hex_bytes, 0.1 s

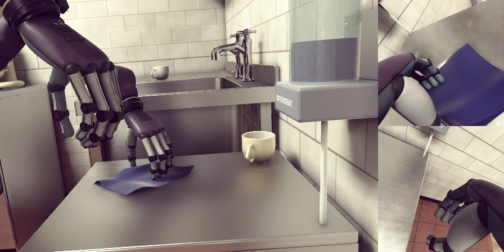R -154 89 430, -15 98 13, 94 18 -30, 32, tips 15 18 140, 21 66 141, 4 65 141, -13 66 136, -27 69 121. L -131 266 757, 1 100 -1, -65 2 76, 84, tips 15 10 139, 21 -89 140, 4 -89 140, -13 -90 136, -27 -93 121. Camera 281, -2 21 98, 100 7 0

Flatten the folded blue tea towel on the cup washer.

800800800800800800B6C8008008008008008008008008008008008008008008007FD7F080280080080042F7F67F2801800800800800800800800800800800800800
